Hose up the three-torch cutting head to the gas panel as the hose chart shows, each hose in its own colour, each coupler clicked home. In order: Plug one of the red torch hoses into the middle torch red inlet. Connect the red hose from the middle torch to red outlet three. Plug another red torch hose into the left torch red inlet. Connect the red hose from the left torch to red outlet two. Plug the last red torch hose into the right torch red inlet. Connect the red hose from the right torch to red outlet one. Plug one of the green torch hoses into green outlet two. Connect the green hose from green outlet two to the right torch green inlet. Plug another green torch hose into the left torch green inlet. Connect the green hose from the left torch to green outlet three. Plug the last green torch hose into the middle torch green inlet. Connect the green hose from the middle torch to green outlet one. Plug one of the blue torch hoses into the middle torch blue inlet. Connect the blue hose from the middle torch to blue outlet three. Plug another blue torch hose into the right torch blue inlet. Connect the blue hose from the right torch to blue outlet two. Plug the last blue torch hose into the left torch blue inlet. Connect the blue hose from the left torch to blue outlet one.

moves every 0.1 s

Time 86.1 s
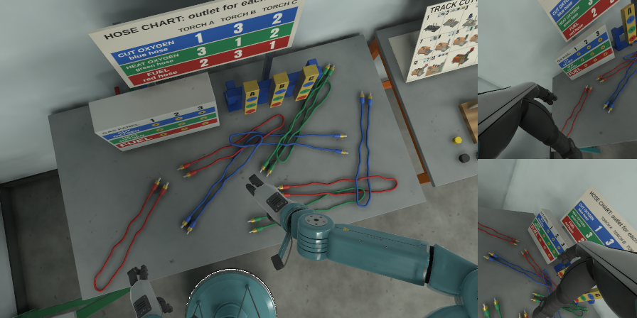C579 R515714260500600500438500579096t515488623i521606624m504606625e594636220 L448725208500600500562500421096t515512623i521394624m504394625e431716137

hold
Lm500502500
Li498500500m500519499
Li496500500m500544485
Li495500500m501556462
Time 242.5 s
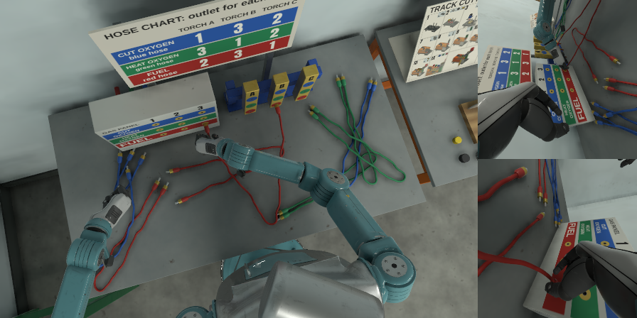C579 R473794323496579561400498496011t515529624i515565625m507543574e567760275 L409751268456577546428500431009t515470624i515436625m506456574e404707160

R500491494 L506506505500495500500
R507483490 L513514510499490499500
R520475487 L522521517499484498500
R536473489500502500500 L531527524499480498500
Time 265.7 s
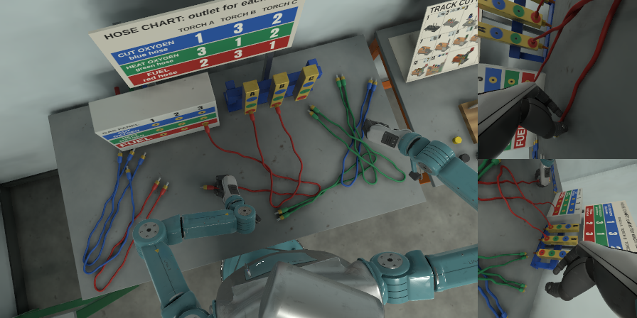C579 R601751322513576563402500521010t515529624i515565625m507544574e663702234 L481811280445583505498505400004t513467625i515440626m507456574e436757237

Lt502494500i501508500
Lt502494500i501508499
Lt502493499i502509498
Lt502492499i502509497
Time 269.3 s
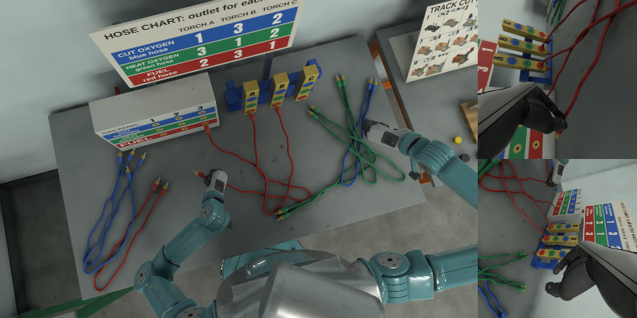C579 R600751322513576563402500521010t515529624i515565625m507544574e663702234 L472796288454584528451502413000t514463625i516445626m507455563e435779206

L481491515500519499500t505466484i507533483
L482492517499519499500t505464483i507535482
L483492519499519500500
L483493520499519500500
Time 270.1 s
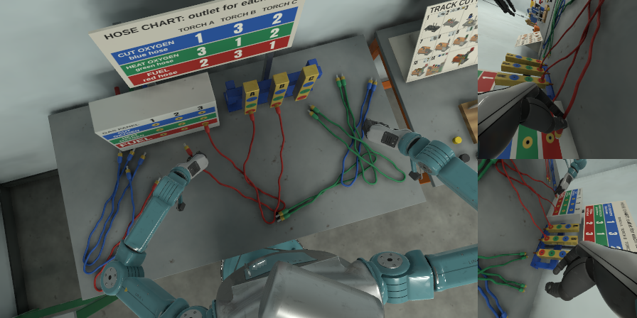C579 R600751322513576563402500521010t515529624i515565625m507544574e663702234 L460792304475585545413500451000t514462625i516445627m507455563e417760210

L490503520500518500500t505467484i507533483
L493504517500515500500t505465483i507535482
L495503515500510500500t503473489i505528488m500500499
L498502510t503480493i504520492
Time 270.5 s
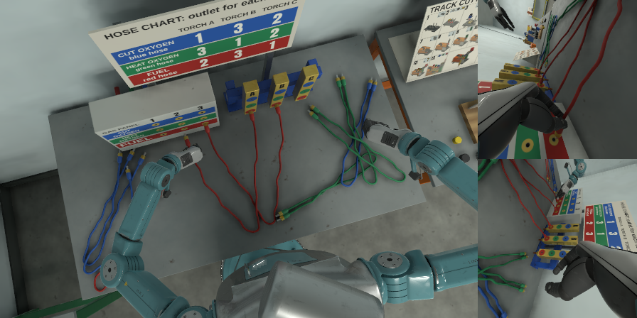C579 R600751322513576563402500521010t515529624i515565625m507544574e663702234 L457793312483586549405500468000t514463626i516445626m507455562e418757216

L498501505t502481493i503519493
R500500500
hold
L500501500m500500501
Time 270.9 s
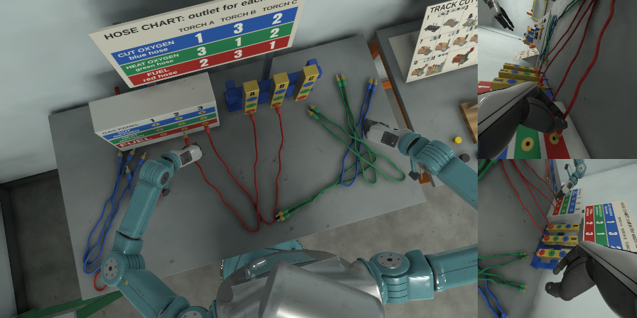C579 R600751322513576563402500521010t515529624i515565625m507544574e663702234 L457793312483586549405500468000t514463625i516445627m507455562e418757217

hold
hold
hold
L501500500500501500500
hold
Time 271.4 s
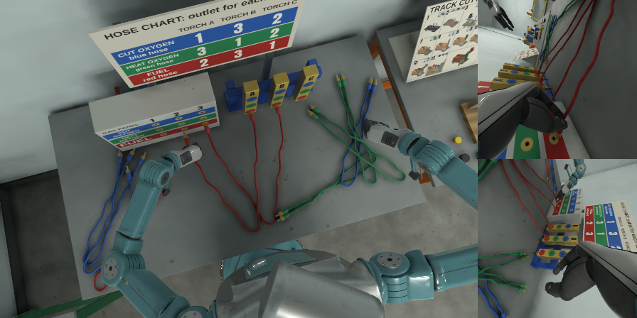C579 R600751322513576563402500521010t515529624i515565625m507544574e663702234 L457793312484586549405500469000t514463625i516445627m507455563e418757217

hold
L502498502
L503496505
L501497507
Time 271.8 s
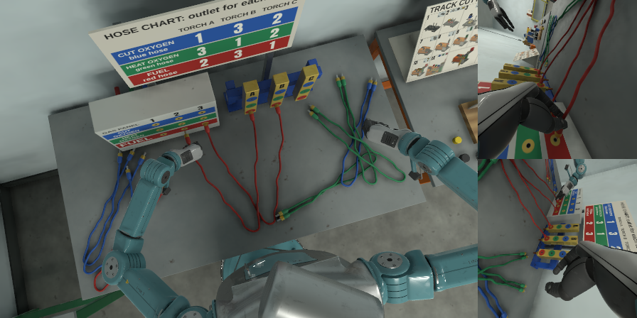C579 R600751322513576563402500521010t515529624i515565625m507544574e663702234 L458793313484585549405500469000t514463625i516445627m507455563e419757218

L499500507
L498501507
L498500506
hold
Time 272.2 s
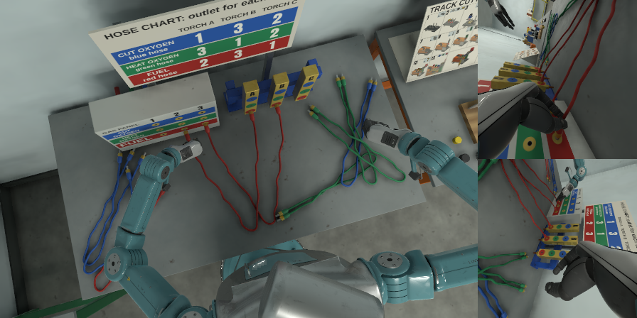C579 R600751322513576563402500521010t515529624i515565625m507544574e663702234 L457793316484586549405500469000t514463625i516445627m507455563e420756220

Lt503479493i504521492
Lt503476491i504524490
Lt503473489i505527488
Lt504470487i506530486
L498503500504502501500t504466484i506534483
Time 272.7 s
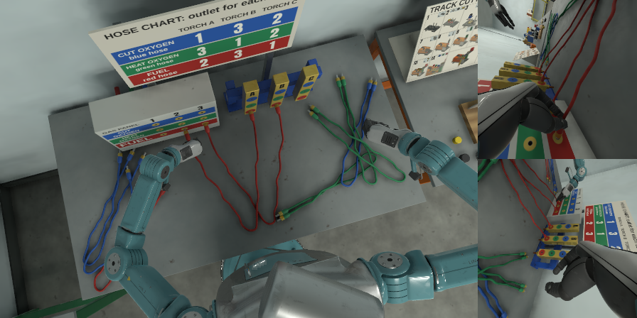C579 R600751322513576563402500521010t515529624i515565625m507544574e663702234 L457792316484586549405500469000t515462625i516445627m507455563e420756220

L495507499510508503500t505464483i507536481
L493508501511509503500
L494505506506505502500
L496501511
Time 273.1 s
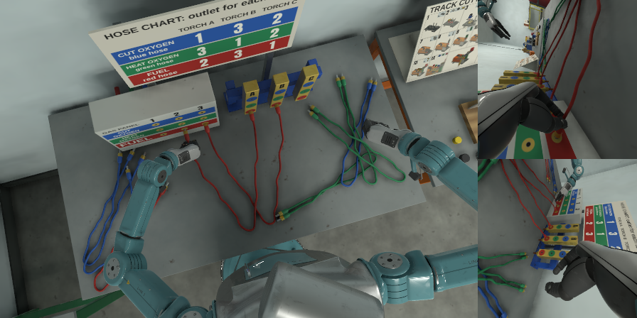C579 R600751322513576563402500521010t515529624i515565625m507544574e663702234 L456795316486579559403500478000t515462625i516445627m507455563e419758217

L497499513
L496498513t505466483i507534482
L495499513t503470487i505530486
L496499508t502475490i504525489m500500501
